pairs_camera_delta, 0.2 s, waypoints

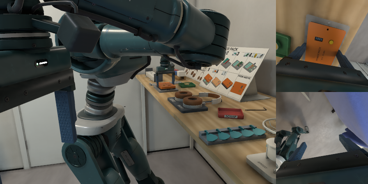R -114 74 249, 5 97 25, -28 25 -93, 110. L 185 -53 1467, 4 97 24, -98 9 -17, 97. Base. Camera 1200, -4 -97 -24

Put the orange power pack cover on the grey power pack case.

R: position x=+1 y=-4 z=+2 rotation rx=-0.2 ry=+0.0 rz=+0.1 | L: position x=+1 y=+15 z=+4 rotation rx=-0.3 ry=+0.0 rz=+0.0 grip=-10 | base forward=+0 left=+0 turn_left=+0.0
